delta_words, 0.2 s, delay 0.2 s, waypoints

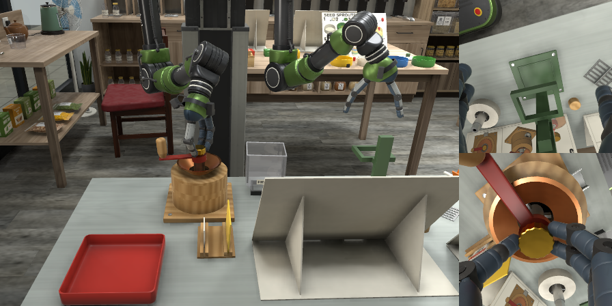R -76 439 957, 1 100 1, 44 -1 90, 27, tips 0 -23 146, 12 21 147, -12 21 147. L 422 366 1080, 0 100 0, 95 0 -30, 126, tips 0 75 145, 12 -74 147, -12 -74 147. Base. Camera 1356, 1 43 90, 100 -1 0

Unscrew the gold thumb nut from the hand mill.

R away 1 ccw 10 close 15t500510497i500494498m500494498 L right 0 tipaway 0 B500500500
